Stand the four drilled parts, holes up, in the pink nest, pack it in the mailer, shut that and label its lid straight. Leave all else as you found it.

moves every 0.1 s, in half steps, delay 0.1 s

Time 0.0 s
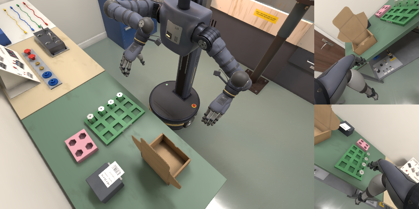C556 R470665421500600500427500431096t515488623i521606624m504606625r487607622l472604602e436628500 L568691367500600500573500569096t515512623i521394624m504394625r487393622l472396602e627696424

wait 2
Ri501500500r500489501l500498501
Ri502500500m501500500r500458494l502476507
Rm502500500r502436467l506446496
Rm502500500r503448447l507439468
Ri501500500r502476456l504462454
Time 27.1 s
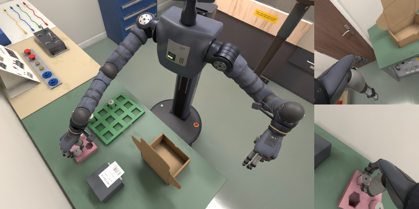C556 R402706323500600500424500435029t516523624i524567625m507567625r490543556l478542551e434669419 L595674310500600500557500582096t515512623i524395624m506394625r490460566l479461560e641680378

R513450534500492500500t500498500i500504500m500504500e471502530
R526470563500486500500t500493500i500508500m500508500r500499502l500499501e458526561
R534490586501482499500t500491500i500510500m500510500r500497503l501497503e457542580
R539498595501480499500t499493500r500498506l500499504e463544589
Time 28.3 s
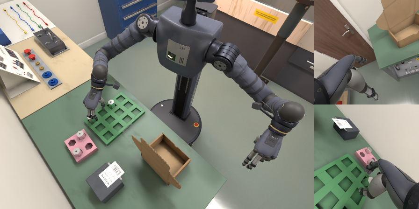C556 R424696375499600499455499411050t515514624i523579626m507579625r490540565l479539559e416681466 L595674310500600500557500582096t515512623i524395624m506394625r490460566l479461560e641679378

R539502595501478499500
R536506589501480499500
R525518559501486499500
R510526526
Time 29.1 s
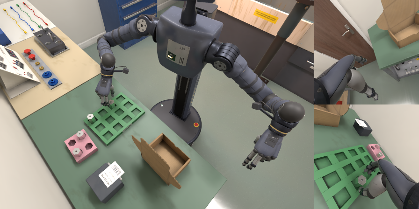C556 R433700396500600500471500404050t515514624i523579626m507579625r490540566l479539559e415677493 L595674310500600500557500582096t515512623i524395624m506394625r490460566l479461560e641679378

R500514500t500504500i500496500m500496500
R500528500t500512500i500488500m500488500
R499532501t500512500i500488500m500488500
R499530501t500511500i500489500m500489500
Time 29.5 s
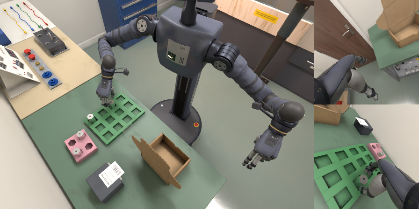C556 R433704396500600500471500404036t515520624i523572626m507572626r490540566l479539559e416677493 L595674310500600500557500582096t515512623i524395624m506394625r490460566l479461560e641679378

R500518500t500503500m499500500
Rt500504499i500497499m499497499
R501502501t501518495i499491497m499491496r500501498l500501498
Rt503530490i498485495m500485494r500500497l501500497
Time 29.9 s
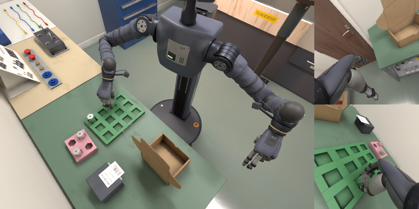C556 R433707396500600500471500404028t515524624i524567626m506568625r490540566l479539559e417678495 L595674310500600500557500582096t515512623i524395624m506394625r490460566l479461560e641679378

Rt504532488i498484495m500485494l501500497
Rt504529489i498483494r500500497l501500497
Rt503522493i498486496m500490497r500500497
R501494499l500500498
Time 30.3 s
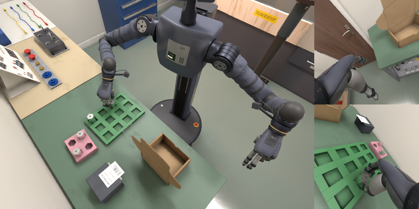C556 R433707396500600500471500404024t515527624i525567625m506565624r490540562l479539556e417678495 L595674310500600500557500582096t515512623i524395624m506394625r490460566l479461560e641679378

R501468499t503521494m500491497r500500497l500500498
R500436497t503519494i497486496m500492497l500500498
R496422490500498500500t503520494r500501497l500501498
R491426476500494500500t504521494m500492497l500501498
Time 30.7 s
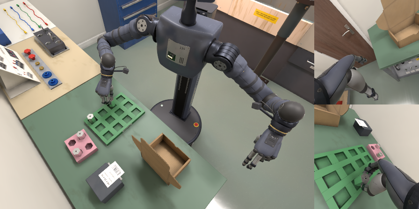C556 R433698396500600500471500404024t515527624i525567626m506564625r490540559l479539553e415677493 L595674310500600500557500582096t515512623i524395624m506394625r490460566l479461560e641679378

R484452447500488500500t504523492i497484495m500491496
R476478421500482500500t504523493r499501499l500501499
R470492405500480500500m500491497
R467496400500478500500t503523492r499501499l500501499
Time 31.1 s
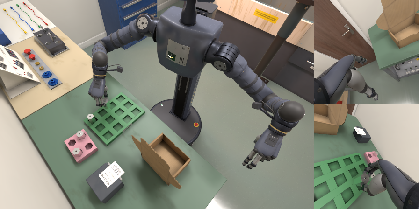C556 R429690383500600500481500402024t515527624i525567626m506564625r490541557l479541551e413676478 L595674310500600500557500582096t515512623i524395624m506394625r490460566l479461560e641679378

R467498397499478499500
R467500397497478500500
R467500397499478501500t503522493r500502499
R467500397499478501500
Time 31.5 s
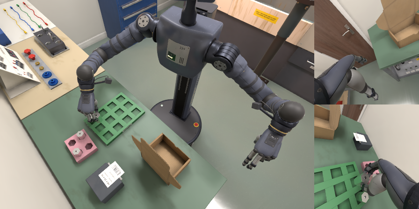C556 R421689360500600501498501400023t515527624i525567626m506564625r490542556l478542551e414675458 L595674310500600500557500582096t515512623i524395624m506394625r490460566l479461560e641679378

R467500397497478500500
R467502403497478500500
R473510418499482501500t503521494i497485496m500492497
R480520440499488501500
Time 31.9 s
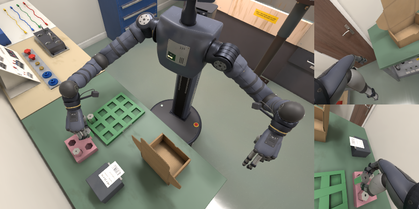C556 R415690338501600501515501401023t515527624i525567626m506564625r490543555l478542551e419669437 L595674310500600500557500582096t515512623i524395624m506394625r490460566l479461560e641679378

R487536468
R495544491t504520494m500493497
R497532503499500501500t504519494i497486495m500494497
Rt503518495i497487496m500494498
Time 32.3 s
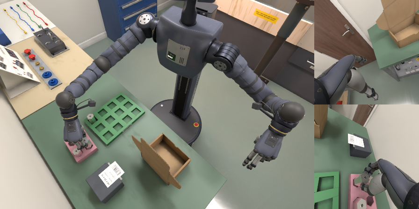C556 R413697332501600501519501402024t516526624i525567626m506564625r490543555l478542551e423667430 L595674310500600500557500582096t515512623i524395624m506394625r490460566l479461560e641679378

R500500500499500501500t502519495
Rt502522493i498485495
R500500500500502500500m500493497
R497504500500508500500
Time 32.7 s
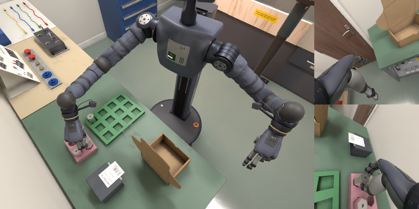C556 R413698332500600500519500402024t516526624i524567626m506564625r490543555l478542551e424668430 L595674310500600500557500582096t515512623i524395624m506394625r490460566l479461560e641679378

R496508498500514500500
R497512500500514500500
R497516500500510500500
R500522500500506500500
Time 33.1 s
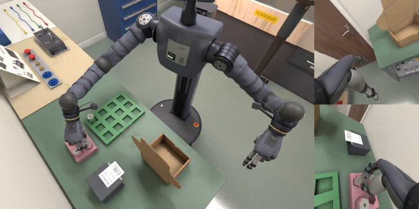C556 R412700332500600500510500401024t516526624i524567625m507563625r490543555l478542551e424669431 L595674310500600500557500582096t515512623i524395624m506394625r490460566l479461560e641679378

R500524500
R500526500
R500526500
R500516500
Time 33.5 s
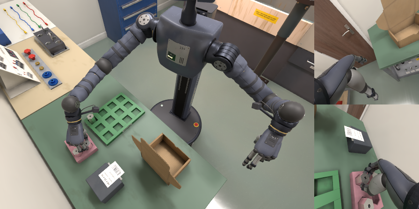C556 R412706332500600500508500400024t516526624i524567625m507563625r490543555l478542551e425672431 L595674310500600500557500582096t515512623i524395624m506394625r490460566l479461560e641679378

hold
Rt503523492i497485495
hold
Rt502518495i498488497m500495498
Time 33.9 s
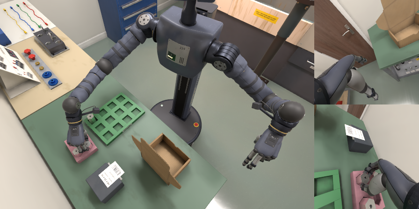C556 R412707332500600500508500400023t516526624i524567625m506563625r490543555l478542551e425673432 L595674310500600500557500582096t515512623i524395624m506394625r490460566l479461560e641679378

R501498501t501506499i500496499m500498499
R501490501t500499500i500501500m500501500
R500468500t500498500i500502500m500502500
R498446504t500497500i500503500m500503500
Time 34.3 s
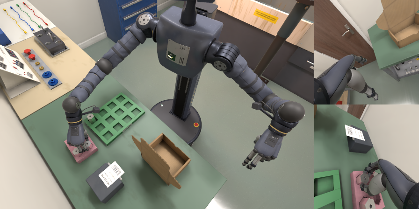C556 R412706332500600500508500400026t516525624i524568626m506564625r490543555l478542551e425672432 L595674310500600500557500582096t515512623i524395624m506394625r490460566l479461560e641679378

R497450530500502500500t500496500i500504500m500505500
R495468559t500489500i500510500m500513500r500498504l500499504e468504554
R491486582500504500500t499491500m500512500l500499503e463514578
R489496594500506500500r500498507l501498506
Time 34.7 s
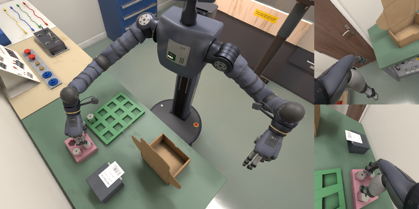C556 R411696340499600500507500400042t516518624i524576626m507574625r490542557l478541552e420671437 L596674310500600500557500582096t515512623i524395624m506394625r490460566l479461560e641679378

R492500600501506499500l500500503
R493500599500504497500r500500502l500500503
R492502597501504499500r500500502l500500502
R492506589501504499500r500499503
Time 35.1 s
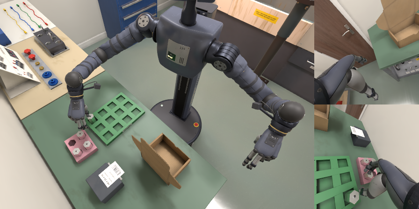C556 R409696362500600499503499400050t515514624i524579626m507579625r490541563l478540557e414675458 L595674310500600500557500582096t515512623i524395624m506394625r490460566l479461560e641679378

R495516556501504499500
R498526524r500500502l501500501
R500520506
hold
